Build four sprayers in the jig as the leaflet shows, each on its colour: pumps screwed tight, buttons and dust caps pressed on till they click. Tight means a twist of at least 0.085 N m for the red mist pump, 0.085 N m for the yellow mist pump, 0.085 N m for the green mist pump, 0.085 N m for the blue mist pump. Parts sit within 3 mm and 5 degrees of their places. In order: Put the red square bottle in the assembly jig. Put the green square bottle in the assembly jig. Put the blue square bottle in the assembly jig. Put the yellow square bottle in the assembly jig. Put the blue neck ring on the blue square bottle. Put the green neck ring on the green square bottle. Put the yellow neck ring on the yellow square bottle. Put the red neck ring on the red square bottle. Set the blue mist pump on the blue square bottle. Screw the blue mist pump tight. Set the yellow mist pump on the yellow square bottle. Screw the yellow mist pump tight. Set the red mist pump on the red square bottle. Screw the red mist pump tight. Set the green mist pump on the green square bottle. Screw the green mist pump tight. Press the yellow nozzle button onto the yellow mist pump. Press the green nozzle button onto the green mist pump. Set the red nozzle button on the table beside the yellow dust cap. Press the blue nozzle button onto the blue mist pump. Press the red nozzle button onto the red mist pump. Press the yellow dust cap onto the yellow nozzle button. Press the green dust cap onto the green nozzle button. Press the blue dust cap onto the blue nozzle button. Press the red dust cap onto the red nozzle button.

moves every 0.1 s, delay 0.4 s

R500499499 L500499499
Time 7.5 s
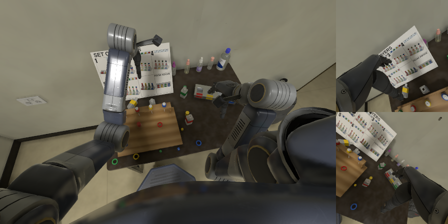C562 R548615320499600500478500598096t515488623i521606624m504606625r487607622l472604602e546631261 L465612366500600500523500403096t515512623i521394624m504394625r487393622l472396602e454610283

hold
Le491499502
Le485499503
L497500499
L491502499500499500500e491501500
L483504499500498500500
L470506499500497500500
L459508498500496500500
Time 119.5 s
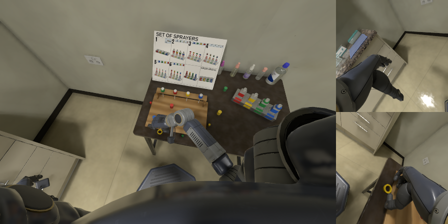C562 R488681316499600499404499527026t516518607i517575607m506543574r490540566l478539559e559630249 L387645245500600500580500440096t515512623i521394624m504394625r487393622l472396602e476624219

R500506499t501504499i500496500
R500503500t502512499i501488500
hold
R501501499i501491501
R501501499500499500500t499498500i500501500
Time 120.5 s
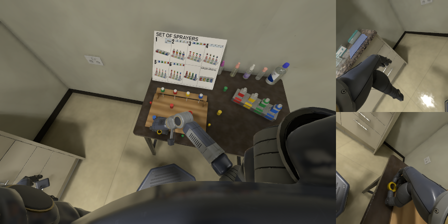C562 R488687315499600500403499526014t517526607i517567608m506543574r490540566l478539559e559630249 L387645245500600500580500440096t515512623i521394624m504394625r487393622l472396602e476624219

R500494499i501491498m500500497
R503488500500501500500i501491497m500500497r500500497
R513480505500504500500m500500497r500500497l500500498
R525475509500507500500
R536478513500511500500t499506497m500500497r500501497l500501498
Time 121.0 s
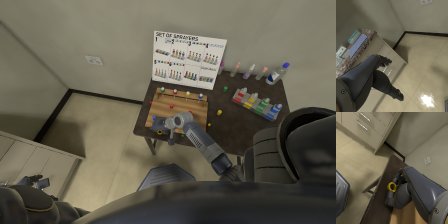C562 R488687315499600499403499526014t518526606i518565608m506543569r490540562l479539555e559630249 L387645245500600500580500440096t515512623i521394624m504394625r487393622l472396602e476624219

R544483515500514500500e519495492
R548487515500515500500
R548489515500514500500m500501498r499501499l500501499
R548490516500514500500
R548490516500515499500
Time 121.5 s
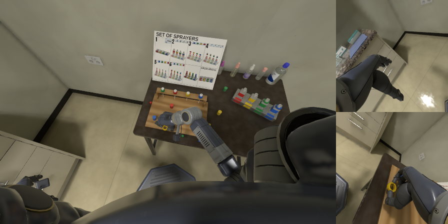C562 R500676320499600500408499539013t518526607i517565609m506543565r491540558l479539552e566629246 L387645245500600500580500440096t515512623i521394624m504394625r487393622l472396602e476624219

R549492516500515499500i502491495r500501499l500501500e500499494
R549492517501515500500e496501497
R549492517500514500500e489503501
R548492517500514500500
R545492517500514499500
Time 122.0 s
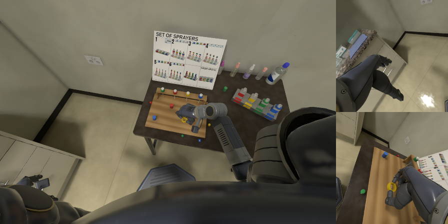C562 R527670329499600500423500563013t518527607i517565609m506544563r490541557l479541551e569627241 L387645245500600500580500440096t515512623i521394624m504394625r487393622l472396602e475624219

R544492515500514499500e484506515
R545493513500514499500e512500510
R548493514501514499500e530495506
R549491515501515500500e533492507
R548490516501515500500e532490508
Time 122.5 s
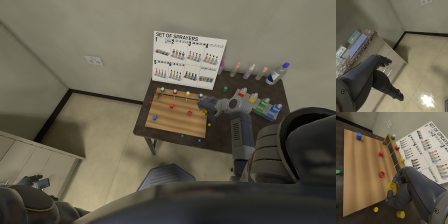C562 R554666339499600500443499582013t518527607i518566608m506544563r490542556l478542551e560630246 L387645245500600500580500440096t515512623i521394624m504394625r487393622l472396602e475624219

R547490516501515500500e530490510
R547491516501515500500e527490511
R548491516501515500500e525488512
R549491515500515499500e524487513
R548490516500515499500t498505498i502490495m500501500r500501499e523486514
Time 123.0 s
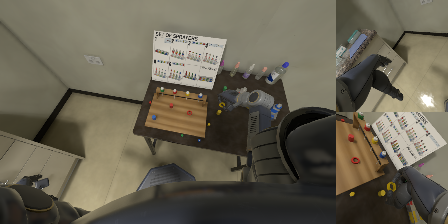C562 R580662348499600501468499595013t518527607i518565608m506544563r490542556l478542551e578625250 L387645245500600500580500440096t515512623i521394624m504394625r487393622l472396602e475624219

R547490517501515500500e522486515
R547492516501514500500e520485516
R545496515501514499500e522481514
R537504511501511499500e519483510
R528511507501508499500e510490509
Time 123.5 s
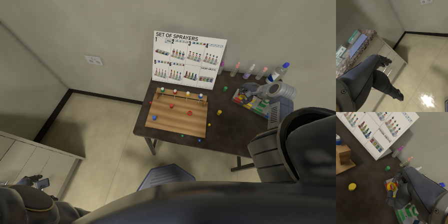C562 R607657357499600501496499600014t518527607i518565608m506545563r490543556l478542551e592617258 L387645245500600500580500440096t515512623i521394624m504394625r487393622l472396602e475624219

R516513503e502497507
R505511501500501499500e498501504
R500507499
hold
R499500498
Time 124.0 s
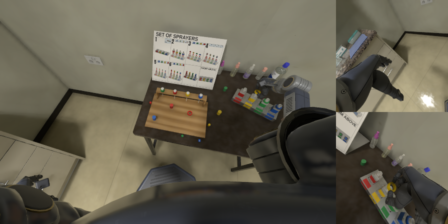C562 R627659365499600502517498599014t517527607i518565608m506545563r490543556l478542551e599610265 L387645245500600500580500440096t515512623i521394624m504394625r487393622l472396602e475624219

hold
hold
hold
R499498499
R498498499
